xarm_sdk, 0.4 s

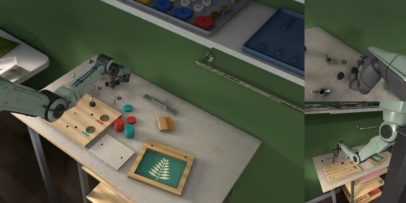R 758 274 13, 0 10 -100, 97 24 2, 11, tips 22 34 129, 23 76 131, 8 53 76, -13 51 68. Base. Camera 19 -813 1148, 48 54 -69, 77 -63 5
arm.set_servo_cartesian([757.6, 274.1, 12.8, 178.6, -5.3, 104.2])
arm.set_gripper_position(81)
arm.move_thumb(22.5, 34.5, 128.7)
arm.move_index(23.5, 75.7, 130.9)
arm.move_middle(8.2, 53.4, 76.4)
arm.move_ring(-13.3, 51.4, 67.6)
base.move(0.0, 0.0, 0.0)

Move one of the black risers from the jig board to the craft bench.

arm.set_servo_cartesian([760.3, 273.6, -3.0, 177.9, -5.1, 104.2])
arm.set_gripper_position(0)
arm.move_thumb(22.4, 38.0, 126.8)
arm.move_index(24.5, 68.9, 128.3)
arm.move_middle(8.2, 53.5, 76.3)
arm.move_ring(-13.3, 51.6, 68.2)
base.move(0.1, 0.0, 0.0)
